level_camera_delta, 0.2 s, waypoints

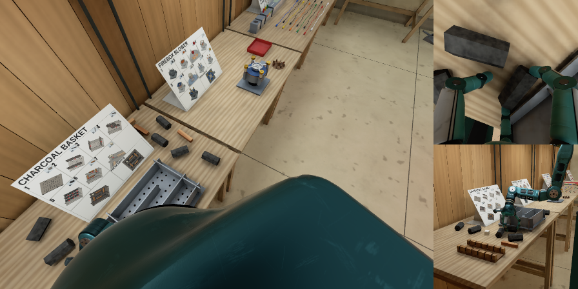R -375 813 -9, 0 100 0, 44 0 90, 82, tips 0 -35 152, 48 28 152, -49 28 152. Base. Camera 850, 0 86 52, 100 0 0

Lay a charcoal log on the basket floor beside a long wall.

R500498500500500500485i487493499m513492499 B500500500
